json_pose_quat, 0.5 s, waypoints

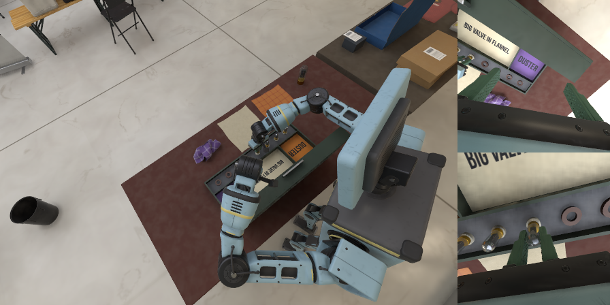R 527 -150 878, 0 0 -100, 34 94 0, 20. L 397 170 1201, 0 0 -100, 0 100 0, 110. Base. Camera 265 395 2036, 31 -34 -89, -84 -54 -9
{"right": {"position": [0.527, -0.150, 0.878], "rotation": [0.001, -0.173, -0.985, -0.001], "gripper": 0.020}, "left": {"position": [0.397, 0.170, 1.201], "rotation": [0.001, -0.001, 1.000, -0.001], "gripper": 0.110}, "base": [0.000, 0.000, 0.000]}

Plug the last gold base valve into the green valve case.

{"right": {"position": [0.529, -0.151, 0.875], "gripper": 0.015}}
